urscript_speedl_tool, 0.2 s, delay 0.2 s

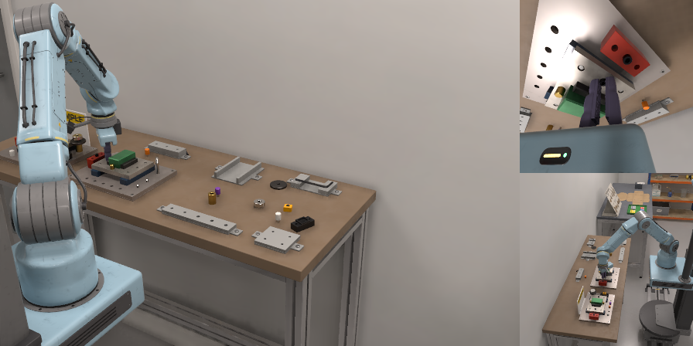R -424 687 1548, 0 100 0, -34 0 94, 8. Base. Camera 743, 0 43 90, 100 0 0

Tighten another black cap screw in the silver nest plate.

speedl(in_tool([-0.003, 0.002, 0.000, -0.01, 0.02, 0.90]), a=5)
rq_move(255)
set_base([0.000, 0.000, 0.00])
